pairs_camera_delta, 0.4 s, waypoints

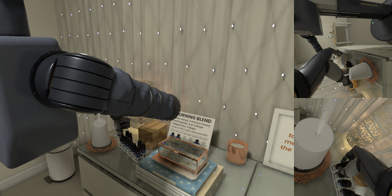R -142 199 996, 6 95 30, 15 -30 94, 8, tips 15 30 124, 16 60 126, 6 45 63, -10 43 56, -22 42 51. L -405 82 945, 74 59 31, -20 -25 95, 96, tips 15 12 123, 23 -106 124, 6 -106 125, -9 -40 66, -21 -39 59. Base. Camera 545, -1 -96 -28

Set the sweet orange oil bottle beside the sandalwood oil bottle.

R: position x=+0 y=+1 z=+0 grip=+6 thumb thumb_x=+0 thumb_y=-5 thumb_z=+0 index index_x=+0 index_y=+4 index_z=+0 middle middle_x=+0 middle_y=+0 middle_z=+0 ring ring_x=+0 ring_y=+0 ring_z=+0 little little_x=+0 little_y=+0 little_z=+0 | L: position x=+0 y=+0 z=+0 thumb thumb_x=+0 thumb_y=+0 thumb_z=+0 index index_x=+0 index_y=+0 index_z=+0 middle middle_x=+0 middle_y=+1 middle_z=+0 ring ring_x=+0 ring_y=+0 ring_z=-1 little little_x=+0 little_y=+0 little_z=+0 | base forward=+0 left=+0 turn_left=+0.0
